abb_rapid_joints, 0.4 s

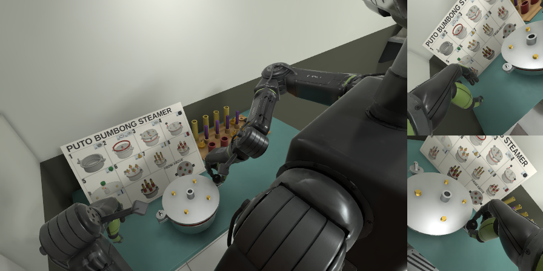R joints 83 10 -105 124 39 -93 110, 345 43 928, 1 0 -100, 99 16 1, 12, tips 13 28 125, 16 66 125, 6 44 69, -10 41 62, -21 41 56. L joints 6 27 31 126 52 -108 -19, 370 367 971, 0 0 -100, -93 36 0, 36, tips 15 -21 124, 24 -72 125, 7 -72 125, -10 -40 66, -21 -39 60. Torso joints 463. Base. Camera 11 356 1470, 61 -49 -62, -66 -75 -6
T_ROB_R: MoveAbsJ [83.0,10.0,-105.3,124.4,39.4,-92.9,109.7], vmax, fine, tool0;
T_ROB_R: g_MoveTo 12.4;
T_ROB_R: Set_thumb [13.2,27.7,125.3];
T_ROB_R: Set_index [16.3,66.2,125.2];
T_ROB_R: Set_middle [6.3,44.1,69.0];
T_ROB_R: Set_ring [-9.7,40.8,62.5];
T_ROB_R: Set_little [-21.3,40.8,56.1];
T_ROB_L: MoveAbsJ [6.2,27.3,31.3,126.0,51.6,-107.9,-19.3], vmax, fine, tool0;
T_ROB_L: g_MoveTo 35.9;
T_ROB_L: Set_thumb [14.8,-21.3,124.0];
T_ROB_L: Set_index [24.0,-72.3,124.7];
T_ROB_L: Set_middle [6.7,-72.0,125.0];
T_ROB_L: Set_ring [-9.7,-40.5,66.1];
T_ROB_L: Set_little [-20.9,-38.8,60.0];
Set_torso [462.8];
Set_base [0.0,0.0,0.0];

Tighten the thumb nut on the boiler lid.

T_ROB_R: MoveAbsJ [83.0,10.0,-105.2,124.3,39.4,-92.9,109.7], vmax, fine, tool0;
T_ROB_R: g_MoveTo 19.9;
T_ROB_R: Set_thumb [13.0,23.4,125.4];
T_ROB_R: Set_index [16.5,72.4,125.3];
T_ROB_R: Set_middle [6.3,44.1,70.0];
T_ROB_R: Set_ring [-9.7,40.8,62.6];
T_ROB_R: Set_little [-21.2,40.8,56.1];
T_ROB_L: g_MoveTo 35.6;
T_ROB_L: Set_thumb [15.0,-20.9,123.9];
T_ROB_L: Set_ring [-9.7,-40.5,66.2];
T_ROB_L: Set_little [-20.7,-38.8,60.0];
Set_base [-0.2,-0.2,0.0];
